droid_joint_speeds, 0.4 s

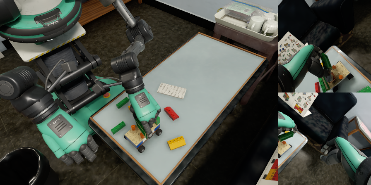R joints 74 52 -52 122 44 -81 48, 575 -143 260, 0 0 -100, 99 17 0, 9, tips 15 35 124, 23 59 126, 6 59 125, -10 40 66, -21 39 60. L joints 48 20 -42 111 11 -83 39, 573 38 153, 0 -3 -100, -99 15 -1, 38, tips 15 -11 124, 15 -83 125, 6 -45 62, -10 -42 56, -22 -41 51. Torso joints 58. Camera 837 -145 699, -54 38 -76, 65 76 -8

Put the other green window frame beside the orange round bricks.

[0.00, 0.00, 0.00, 0.00, 0.00, 0.00, 0.00, 0.91, 0.000, 0.000, 0.000, 0.000, 0.000, 0.000, 0.000, 0.000, 0.000, 0.000, 0.000, 0.000, 0.000, 0.000, 0.000, -0.12, -0.26, -0.21, 0.02, -0.55, -0.30, 0.56, 0.76, 0.000, 0.000, 0.000, 0.000, 0.000, 0.000, 0.000, 0.000, 0.000, 0.000, 0.000, 0.000, 0.000, 0.000, 0.000, 0.000]
